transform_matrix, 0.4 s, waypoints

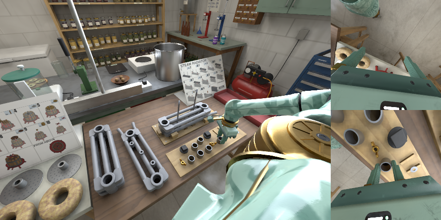R 214 -566 25, 0 1 -100, 74 -67 0, 32. L 298 399 289, -1 -1 -100, -1 100 -1, 110. Base. Head -46 40. Camera 137 -61 580, 53 -55 -65, -72 -69 0
right matrix: 0.670 0.742 0.002 0.214 0.742 -0.670 0.007 -0.566 0.006 -0.003 -1.000 0.025; gripper: 0.032
left matrix: -1.000 -0.008 -0.005 0.298 -0.008 1.000 -0.006 0.399 0.006 -0.006 -1.000 0.289; gripper: 0.110
base: 0.000 0.000 0.000
head: -0.804 0.704

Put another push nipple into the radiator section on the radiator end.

right matrix: 0.669 0.743 0.003 0.216 0.743 -0.669 0.006 -0.567 0.007 -0.002 -1.000 0.051; gripper: 0.022
left matrix: -1.000 -0.008 -0.005 0.298 -0.008 1.000 -0.006 0.399 0.005 -0.006 -1.000 0.289
